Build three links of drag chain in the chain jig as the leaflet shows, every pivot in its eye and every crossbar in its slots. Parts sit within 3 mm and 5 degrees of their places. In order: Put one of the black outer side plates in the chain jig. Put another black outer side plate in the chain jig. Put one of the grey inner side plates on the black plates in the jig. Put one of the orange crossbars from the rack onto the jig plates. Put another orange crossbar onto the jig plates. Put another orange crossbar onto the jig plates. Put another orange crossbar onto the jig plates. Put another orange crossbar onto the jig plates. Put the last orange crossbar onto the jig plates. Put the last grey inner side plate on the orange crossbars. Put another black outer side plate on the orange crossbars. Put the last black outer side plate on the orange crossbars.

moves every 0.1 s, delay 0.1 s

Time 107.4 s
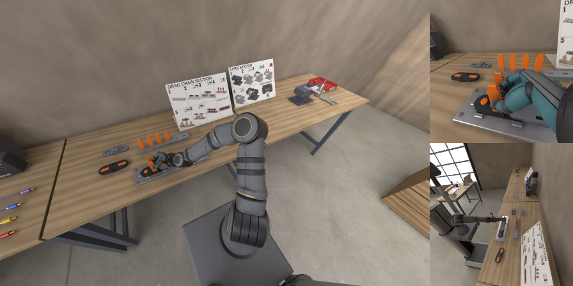C549 R423653345428564473466502594019t512523605i518555606m503555605e525573325 E474549

R518489506
R525482516t500496500i500503500m501503500
R525480527500499501500
R520481539500498502500
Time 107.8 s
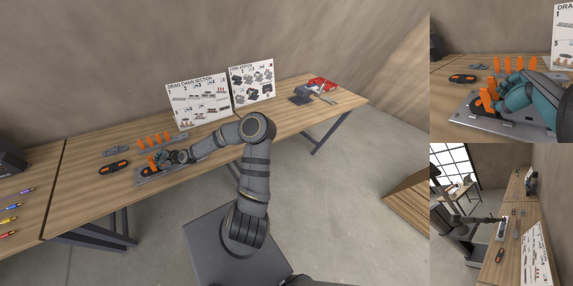C549 R428649348428564473466501594022t512522605i518556606m503557605e530571323 E474549

R514484549499497503500m500501500
R511487556499497503500
R509490559499496503500
R509493560499496504500
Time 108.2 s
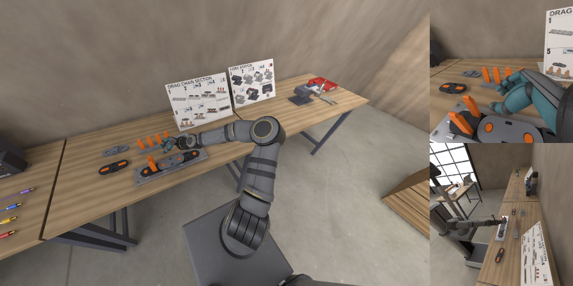C549 R433644365427562470463501593026t512520605i518558606m504558605e540577325 E474549

R509497560499497504500
R509500560499497504500
R508503559500497503500
R508507558500497503500
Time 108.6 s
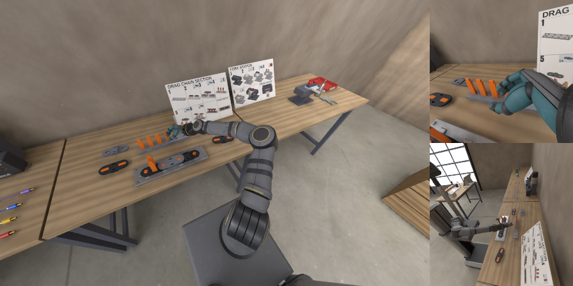C549 R436642386426558466458501591026t512520605i518558606m504558605e542592332 E474549

R508514555500498503500
R504520543
R498523524500500501500
R493518509500500501500
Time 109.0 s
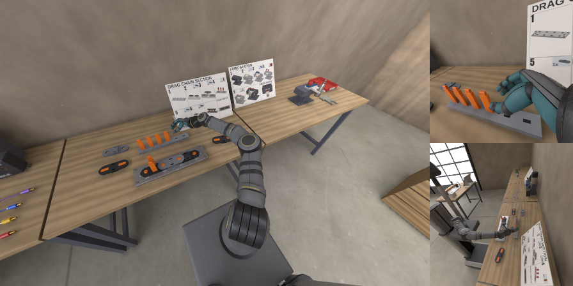C549 R438647403426556463455500589026t512520605i518558606m504558606e534607336 E474549

R494510502
hold
hold
hold
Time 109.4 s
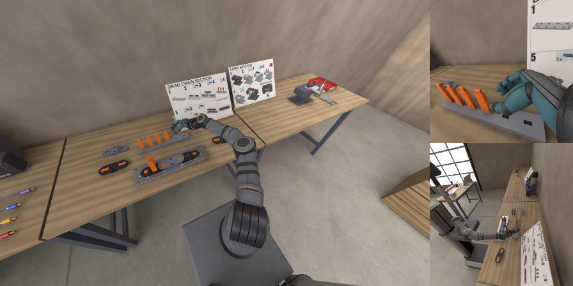C549 R436651404426555463455500589026t512520605i518558606m504558606e530612337 E474549

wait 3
R492504495t501503499i500497499m500499499
R483508491
R476512487500500499500t500502500m500499500
R477511488t500501500
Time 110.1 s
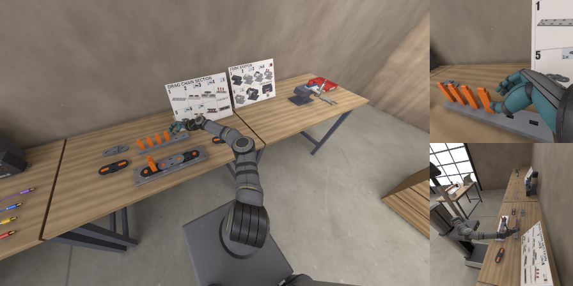C549 R432653402426555463455500589022t513522604i518556605m504557605e529612337 E474549

R484508491
hold
hold
Rm500498500
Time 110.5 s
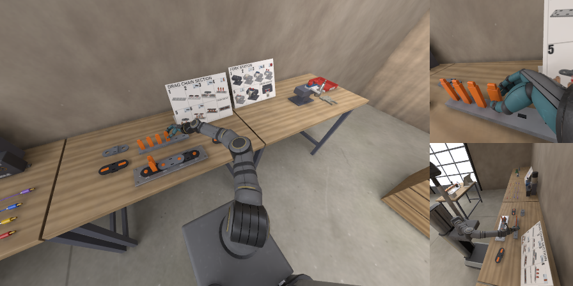C549 R427656400426556463455500590021t513523604i518555605m504557605e526613338 E474549

R500499500t500503501i500497501m500495500
Rm500495500
Rt500504500i500496500m500495500
Rt500505500i500494500m500495500
